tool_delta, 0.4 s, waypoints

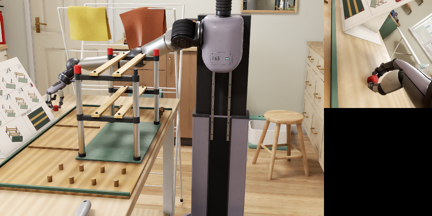R -477 536 1915, 0 100 0, -90 0 -44, 17, tips 13 22 104, 20 52 105, 6 52 106, -8 34 55. Base. Camera 556, 0 27 96, 100 0 0

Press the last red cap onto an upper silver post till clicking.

R509499467500500500483t501512497i499495498m499493497r500500498 B500500500
